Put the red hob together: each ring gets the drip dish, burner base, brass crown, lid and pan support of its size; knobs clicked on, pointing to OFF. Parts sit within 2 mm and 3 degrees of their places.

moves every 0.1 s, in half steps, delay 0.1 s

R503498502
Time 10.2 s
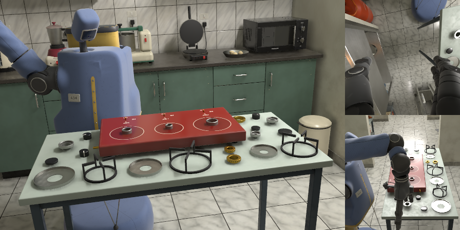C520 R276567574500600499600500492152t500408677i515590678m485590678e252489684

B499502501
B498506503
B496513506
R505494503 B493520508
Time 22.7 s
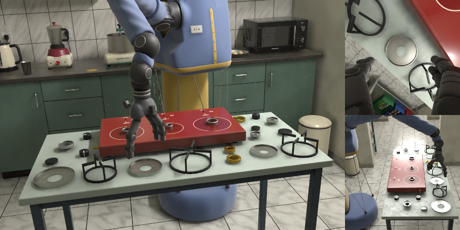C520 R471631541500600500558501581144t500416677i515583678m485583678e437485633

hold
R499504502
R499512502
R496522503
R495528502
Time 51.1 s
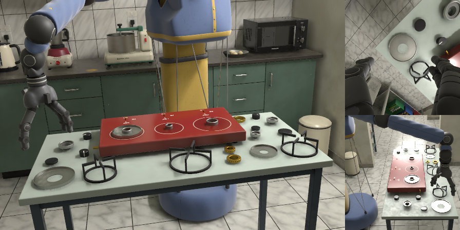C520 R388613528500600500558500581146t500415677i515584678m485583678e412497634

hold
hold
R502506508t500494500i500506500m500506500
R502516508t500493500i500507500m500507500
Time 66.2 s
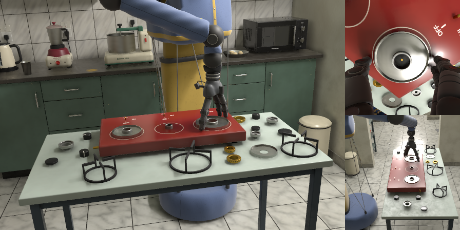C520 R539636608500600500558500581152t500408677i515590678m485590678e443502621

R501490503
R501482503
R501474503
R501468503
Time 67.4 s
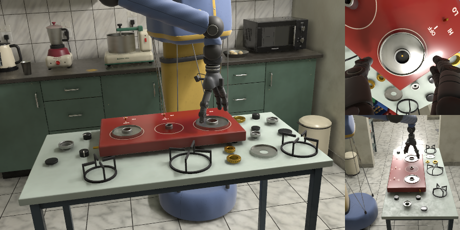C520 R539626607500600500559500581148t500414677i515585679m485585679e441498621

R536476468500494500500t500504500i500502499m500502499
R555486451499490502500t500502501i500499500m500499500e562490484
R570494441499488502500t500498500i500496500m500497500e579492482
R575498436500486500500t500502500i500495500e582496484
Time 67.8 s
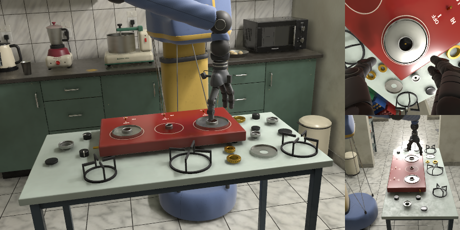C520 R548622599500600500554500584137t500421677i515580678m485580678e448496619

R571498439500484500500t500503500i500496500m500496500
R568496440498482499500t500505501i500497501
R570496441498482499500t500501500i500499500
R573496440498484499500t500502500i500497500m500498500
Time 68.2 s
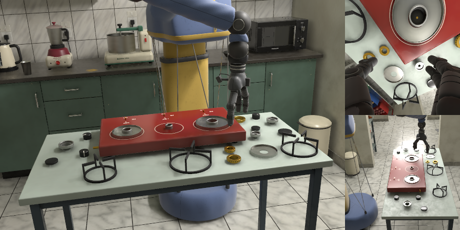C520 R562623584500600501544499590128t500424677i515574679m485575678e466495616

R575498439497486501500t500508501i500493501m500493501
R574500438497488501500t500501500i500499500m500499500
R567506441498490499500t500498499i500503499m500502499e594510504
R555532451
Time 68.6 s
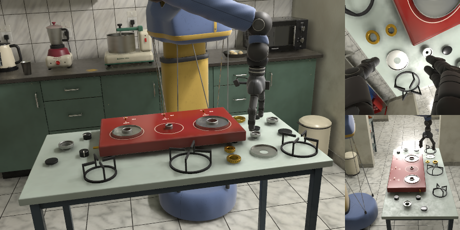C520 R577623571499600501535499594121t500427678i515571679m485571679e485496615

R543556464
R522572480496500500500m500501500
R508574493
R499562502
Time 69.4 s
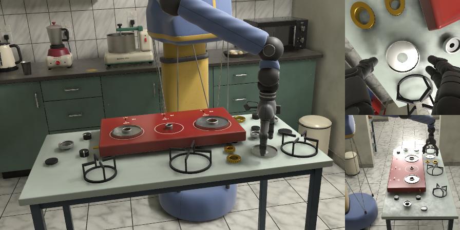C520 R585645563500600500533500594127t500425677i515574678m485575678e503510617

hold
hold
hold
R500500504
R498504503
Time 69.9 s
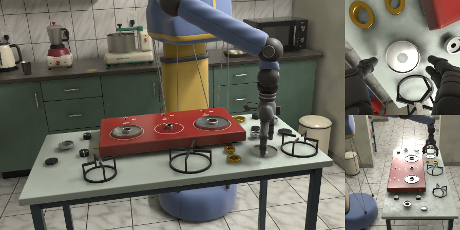C520 R585646563500600500533500594127t500425677i515574678m485575678e503511617

R497508505
R497508505
R499508506
R500506504
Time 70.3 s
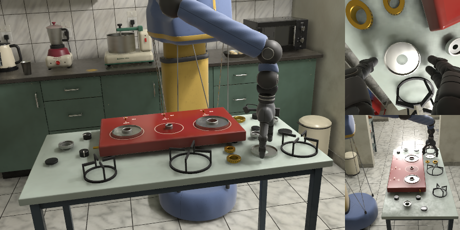C520 R584648564500600500533500594127t500425677i515574678m485575678e502512617

R501508503
R501508503
R500508504
R500506504
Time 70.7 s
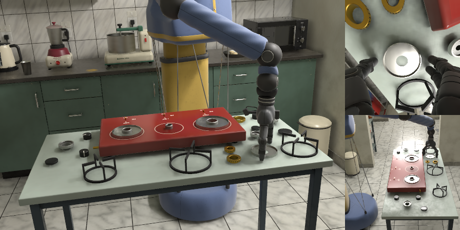C520 R584650564500600500533500594127t500425677i515574678m485575678e503514618

R501506503
R501496503
hold
hold
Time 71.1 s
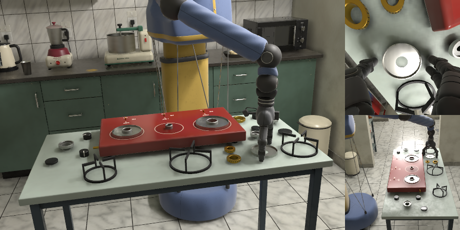C520 R584651564500600500533500594128t500425677i515575678m485575678e503514618

hold
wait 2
Rt500502500i500497500m500498500
Rt500511500i500489500m500490500
R503496504t500512500i500487500m500488500
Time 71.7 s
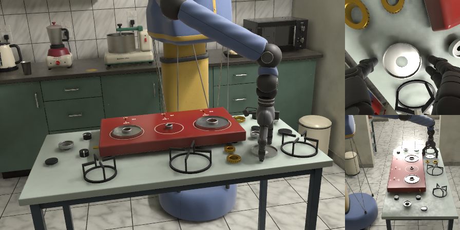C520 R584651564500600500533500594125t500426677i515573678m485574678e503514618

Ri500487500m500487500
R501496503t500505500i500488500m500487500
Rt500504500i500494500m500494500
Rt500505500i500495500m500494500
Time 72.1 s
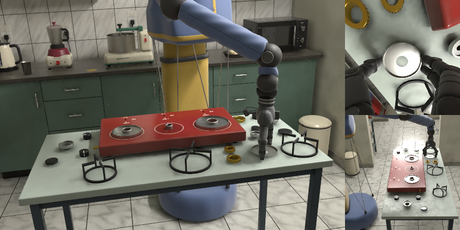C520 R584651564500600500533500594098t500437677i515557678m485558678e503514618

Rt500498500m500497500
Rt500504501i500492500m500492500
Rt500511501i500488500m500489500
Rt500514501m500490500
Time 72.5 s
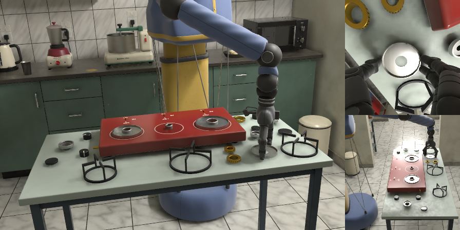C520 R584650564500600500533501594096t500436677i515554678m485555678e503514618

Rt500518499i500485499m500486499
Rt500518499
Rm500486499
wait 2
R501492503
R499486502
R499474502
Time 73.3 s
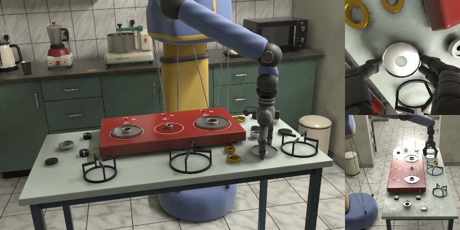C520 R584650564500600499533501594094t500438676i515554678m485554678e503514618

R496466503t500513499i500485499m500486499
R499446502t500508500i500490500m500491500
R502430501t500506500i500493500m500493500
R503416502t500504500i500496500m500496500
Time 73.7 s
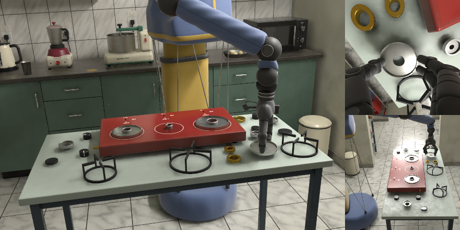C520 R584643564500600499533501594079t500444677i515545678m485546678e500510617

R500410504502502501500t500503500i500497500m500497500
R479418509502504501500t500502500i500498500m500498500
R454432516502506501500t500501500m500499500e448460494
R431456525502506501500i500499500e428472494
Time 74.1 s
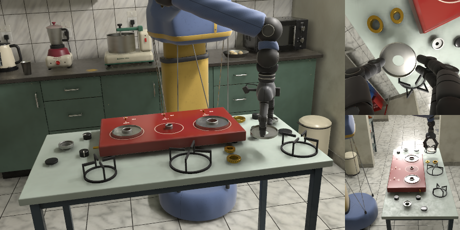C520 R584628564500600500534500594080t500443677i515545678m485546678e494500615

R417478534500506500500t500501500
R413494536502508501500
R414496534502510501500m500500501
R416498535502510501500t500501500
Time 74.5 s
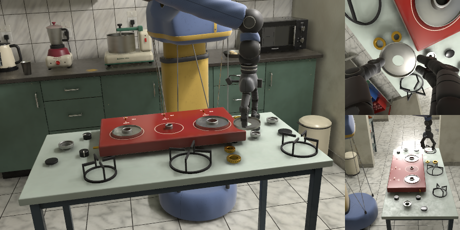C520 R566620571500600499539501592080t500443677i515545678m485546678e475495615

R415498537502510501500t500501500e414502509
R416498535503510499500t500499500i500499500m500499499e415498512
R414498534503510499500t500499500
R414492534502510501500i500500499
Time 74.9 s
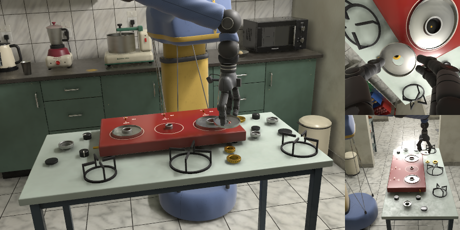C520 R548621578500600500546500589081t500443677i515545678m485547679e455494617

R415494537502510501500t500503500i500508500m500507500
R414496534500510500500
R525498493500498500500
hold
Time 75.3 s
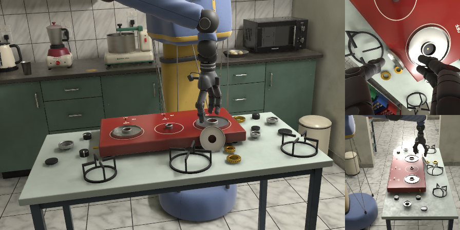C520 R532620585500600500552500585083t500443677i515549678m485549678e436494623

hold
hold
hold
hold
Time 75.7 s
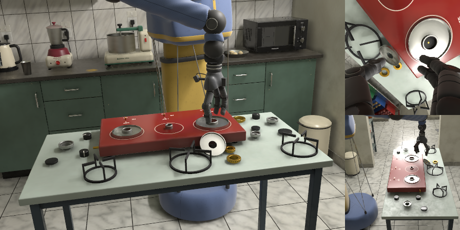C520 R538620582500600500550500586085t500445677i515553678m485552678e444495620

hold
hold
hold
hold
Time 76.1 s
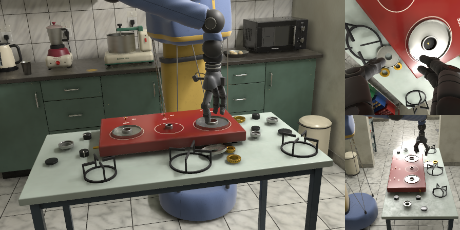C520 R537620583500600500550500586085t500445677i515553678m485552678e444495620

hold
hold
hold
hold
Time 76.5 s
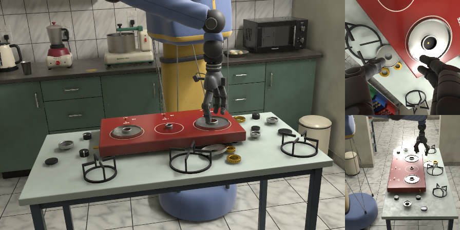C520 R537620583500600500550500586085t500445677i515553678m485552678e444495620

hold
hold
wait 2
R501496503500490500500t500495500i500506500m500506500
R500496500500480500500t500486500i500515500m500515500
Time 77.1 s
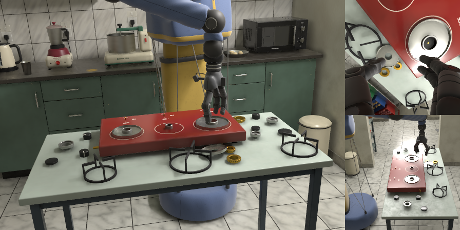C520 R537620582500600500550500586085t500445677i515553678m485552678e444495620

R500498496500470500500e508492498
R501498494500464500500e511490497
R501496494498462499500e506490497
R499498493498462499500
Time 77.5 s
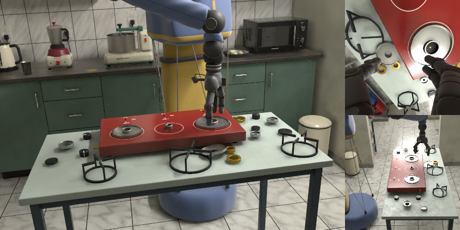C520 R537620581500600501532499595112t500432677i515566678m485566678e445493620

R496500491499460502500
R498502492499460502500
R501496489500462500500
R502496492500462500500
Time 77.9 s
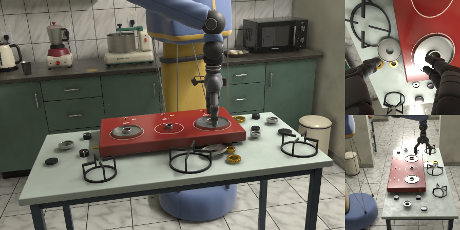C520 R536621579500600500503500600113t500431677i515567678m485567678e446491619

R500498491498460499500
R500498491498460499500
R499498490500462500500
R500498491500462500500e515490497
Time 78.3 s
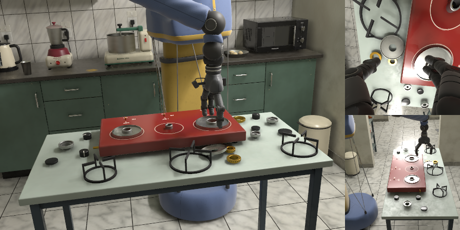C520 R536621577500600500478500597113t500431677i515567678m485567678e447489619

R499498490500462500500
R499498490500462500500
R499496490498462499500
R499498490498460499500
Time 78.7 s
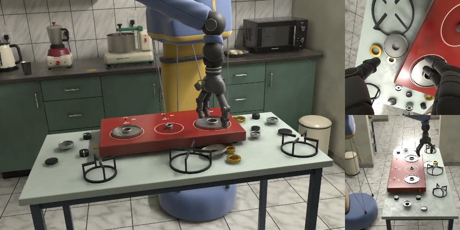C520 R536621574500600500451500587113t500431677i515567678m485567678e449487619

R500500491500460500500
R499502493500462500500
R501502494500462500500
R500500491498462499500e517490498
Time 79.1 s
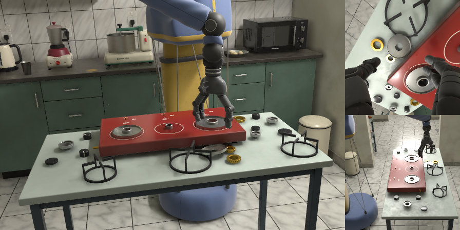C520 R536622571501600500425500567113t500431677i515567678m485567678e451485618

R500500491498462499500e517488498
R498500492500460500500e515496497
R499500493500460500500
R498506495499462502500
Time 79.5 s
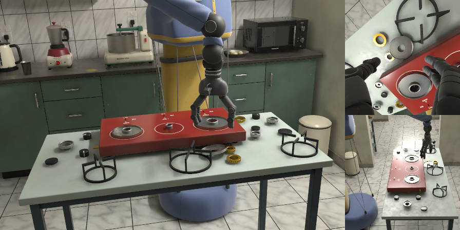C520 R536623569501600500409501542113t500431677i515567678m485567678e453482618

R500508496497462501500
R503506495498462499500
R500506496500462500500e504520497
R499506497500462500500e501526498
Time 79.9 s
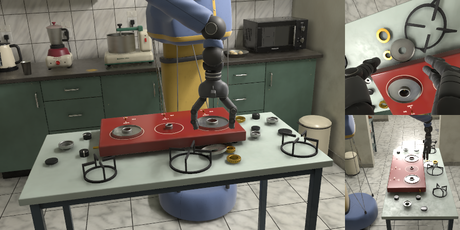C520 R535625567501600500401501514113t500431677i515567678m485567678e456481618

R498508499500460500500
R500508500500460500500
R501506498500460500500
R499510502500462500500e504516497
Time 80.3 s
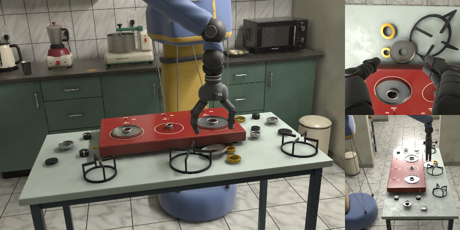C520 R535627566501600500401501485113t500431677i515567678m485567678e457483617

R502508501498462499500e498528499
R501510503498462499500e501522498
R501510503500462500500
R502506501500462500500
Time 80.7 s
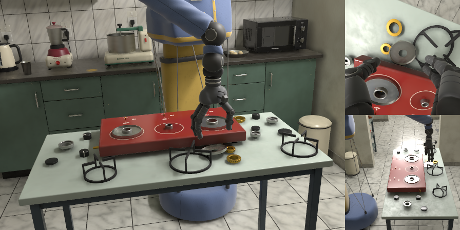C520 R535630566501600500410501457113t500431677i515567678m485567678e457486617

R500514504500460500500
R501508503498464499500
R501504503498478499500
R501504503500492500500
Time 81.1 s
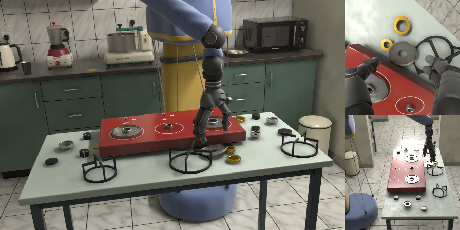C520 R535632566501600501425501434113t500431677i515567678m485567678e459485617

R501504503
hold
hold
hold
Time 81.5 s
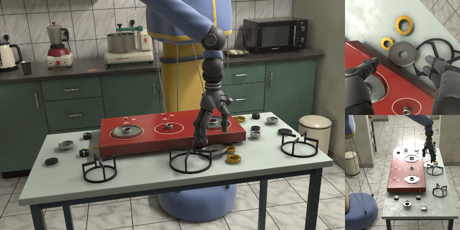C520 R535634566501600501428501431113t500431677i515567678m485567678e459486617

R501498503
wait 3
R501498503
R501502503
R502506501
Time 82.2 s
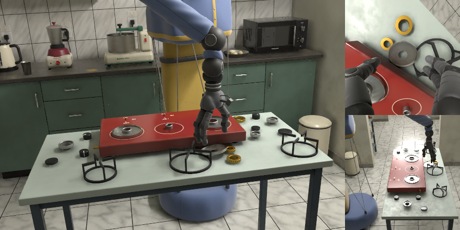C520 R535634566501600501427501431113t500431677i515567678m485567678e459486617

R502508501
R502508501
R501508503
R501506503
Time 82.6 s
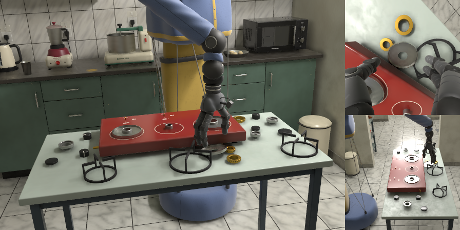C520 R535636565501600501427501431113t500431677i515567678m485567678e460487616

R501506503
R501508503
R501508503
R501508503
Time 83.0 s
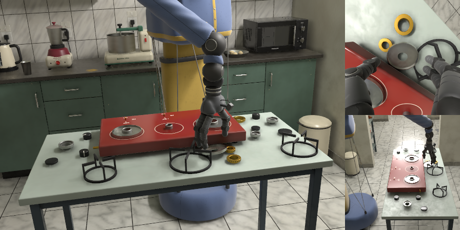C520 R535639565501600501427501431113t500431677i515567678m485567678e461489616

R503508504
R503508504
R501506503
R501506503
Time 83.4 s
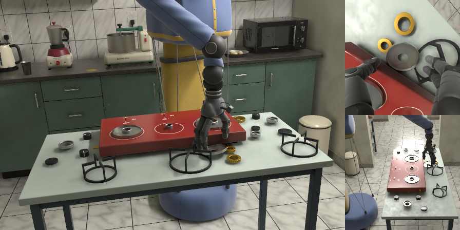C520 R535641565501600501427501431113t500431677i515567678m485567678e462490616

R501506503
R501506503
R501506503
R501508503
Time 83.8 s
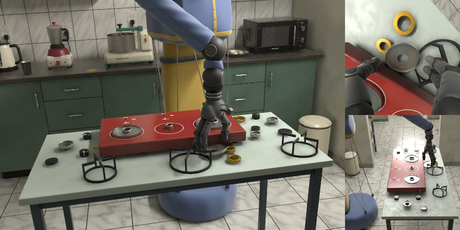C520 R535643565501600501427501431113t500431677i515567678m485567678e462492616

R501508503
R500508504
R500508504
R501494503
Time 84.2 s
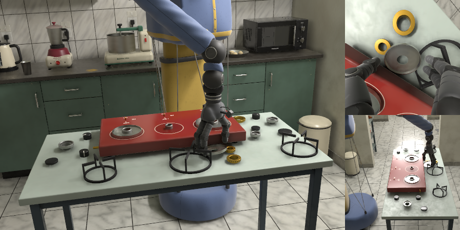C520 R535645565501600501427501431113t500431677i515567678m485567678e463493616

hold
Rt500499500
R500498504
hold
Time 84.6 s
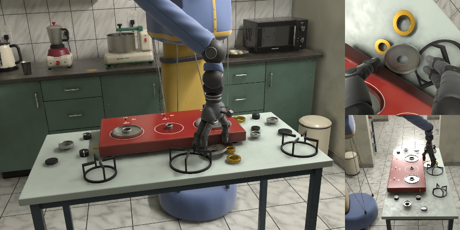C520 R535645565501600501427501431113t500431677i515567678m485567678e463493616

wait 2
R500500504
R499502502
R500504500
R501504498
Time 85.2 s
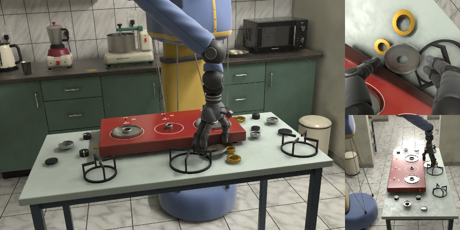C520 R535645565501600501427501431113t500431677i515567678m485567678e463493616

R503504499
R502504501
R501502503
R501502503
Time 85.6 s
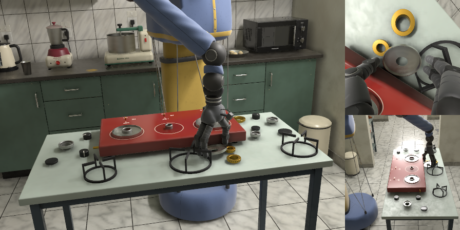C520 R535647564501600501427501431114t500431677i515567678m485567678e464495616

R501502503
R501502503
R499504502
R501504503
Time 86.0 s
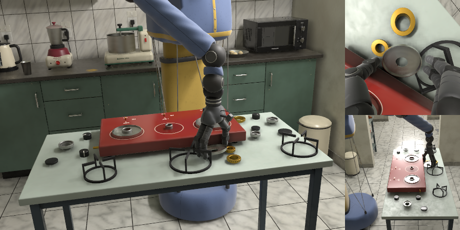C520 R535648564501600501427501431114t500431677i515567678m485567678e464495616

R501502503
hold
hold
hold
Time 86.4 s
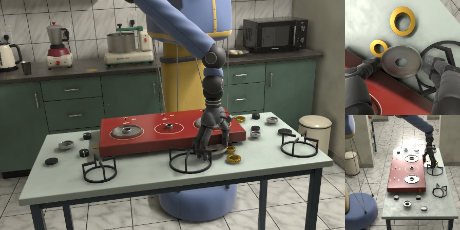C520 R535649564501600501427501431114t500431677i515567678m485567678e464496616

Rt500508500i500493500m500492500
Rt500512500i500488500m500488500
Rt500511500i500488500m500488500
Rt500507500i500495500m500495500
Rt500497500i500499500m500498500
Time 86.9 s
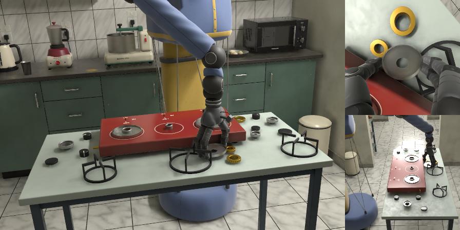C520 R535650564501600501427501431097t500439677i515558678m485559678e464496616

Rt500503500i500495500m500494500
Rt500510500i500490500m500489500
Rt500514500i500490500m500489500
Rt500517500i500487500m500485500
hold
Rt500517499
hold
